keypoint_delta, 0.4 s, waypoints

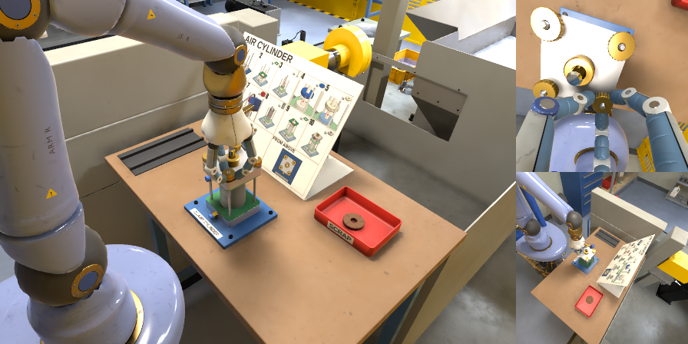R -47 485 585, 0 100 0, 43 0 -90, 21, tips 0 -19 145, 17 9 146, -15 9 145. Base. Camera 646, 2 64 77, 100 -3 0

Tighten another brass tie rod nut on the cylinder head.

R501498499498500504502500496t500499500i501500500m499500500 B500500500
